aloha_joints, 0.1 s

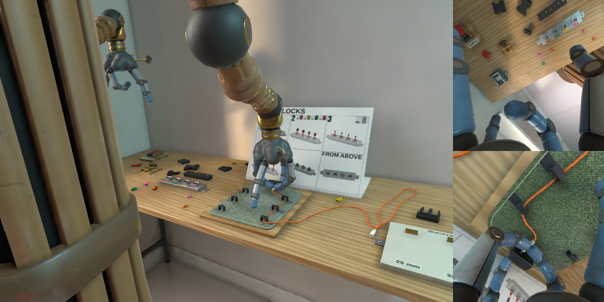R joints 6 3 -8 69 -1 -69 -75, 542 -240 28, 5 -2 -100, 24 97 0, 0, tips 0 -9 163, 140 0 160, 0 10 163, -68 0 179. L joints 8 9 4 106 -1 -115 78, 578 341 344, 0 0 -100, 0 -100 0, 195, tips 0 110 179, 144 0 159, 0 -110 179, 26 0 114. Torso joints 726. Base. Camera -325 -431 419, 89 36 -27, 36 -93 -8
[0.141, 0.163, 0.066, 1.852, -0.011, -2.013, 1.360, 1.00, 0.000, 0.110, 0.179, 0.144, 0.000, 0.159, 0.000, -0.110, 0.179, 0.026, 0.000, 0.114, 0.112, 0.052, -0.132, 1.204, -0.010, -1.203, -1.306, 0.00, 0.000, -0.009, 0.163, 0.140, 0.000, 0.160, 0.000, 0.010, 0.163, -0.068, 0.000, 0.179, 0.726, 0.000, 0.000, 0.000]

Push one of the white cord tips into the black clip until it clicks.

[0.141, 0.163, 0.066, 1.852, -0.011, -2.013, 1.360, 1.00, 0.000, 0.110, 0.179, 0.146, 0.000, 0.158, 0.000, -0.110, 0.179, 0.026, 0.000, 0.114, 0.109, 0.059, -0.134, 1.186, -0.008, -1.190, -1.302, 0.00, 0.000, 0.000, 0.155, 0.140, 0.000, 0.161, 0.000, -0.004, 0.152, -0.069, 0.000, 0.179, 0.726, 0.000, 0.000, 0.000]
